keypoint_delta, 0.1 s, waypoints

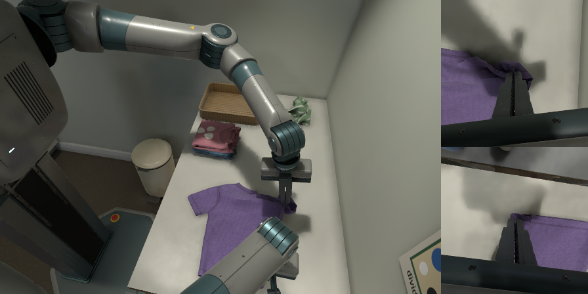R 103 743 196, 0 100 0, -98 0 20, 3. L 194 686 408, 16 99 -3, 97 -17 -20, 3. Base. Camera 772, -1 74 67, 100 1 0

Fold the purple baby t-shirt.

R500500499496499500505499498 L502498500496500502505499500 B500500500
